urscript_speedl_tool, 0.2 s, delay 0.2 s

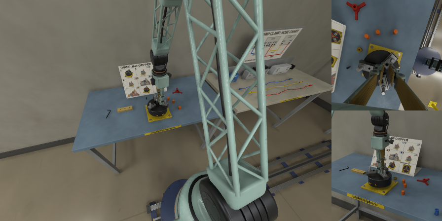R -38 599 642, 0 100 0, 40 0 -92, 19. Camera 745, 0 74 67, 100 0 0

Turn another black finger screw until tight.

speedl(in_tool([-0.001, -0.009, -0.002, 0.00, 0.00, 0.81]), a=5)
rq_move(255)
